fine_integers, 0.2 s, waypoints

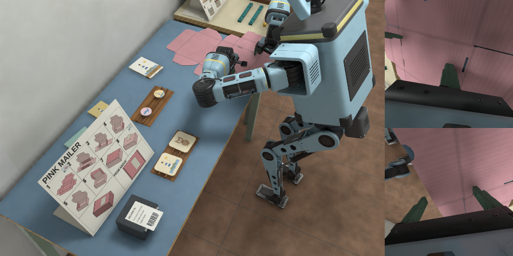R 327 -140 814, 17 -18 -97, 99 4 17, 110. L 413 53 817, 1 -51 -86, 0 86 -51, 0. Base. Camera -247 1306 2041, 38 -51 -77, -81 -59 0
32737,-13961,81414,20216,20676,-119,11000,41328,5348,81669,2,30184,-8222,0,0,0,0

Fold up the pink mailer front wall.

33486,-14798,81174,19728,20133,22,11000,40990,5324,81069,-14,30332,-8164,0,15,0,0
